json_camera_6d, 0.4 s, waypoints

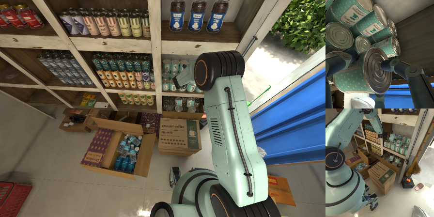R 266 -252 817, 65 -37 66, 75 17 -64, 55, tips 0 -49 146, 9 6 145, -40 23 146. Base. Camera 1079, 0 -52 -85
{"arm": {"position": [0.266, -0.252, 0.817], "rotation": [-0.122, -0.915, -0.384, 0.748, 0.170, -0.642], "gripper": 0.055, "thumb": [0.000, -0.049, 0.146], "index": [0.009, 0.006, 0.145], "middle": [-0.040, 0.023, 0.146]}, "base": [0.000, 0.000, 0.000]}

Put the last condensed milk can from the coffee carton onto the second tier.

{"arm": {"position": [0.302, -0.292, 0.849], "rotation": [-0.124, -0.914, -0.386, 0.750, 0.168, -0.639], "gripper": 0.040, "thumb": [0.000, -0.022, 0.139], "index": [-0.006, -0.003, 0.136], "middle": [-0.008, -0.001, 0.131]}, "base": [0.000, 0.000, 0.000]}
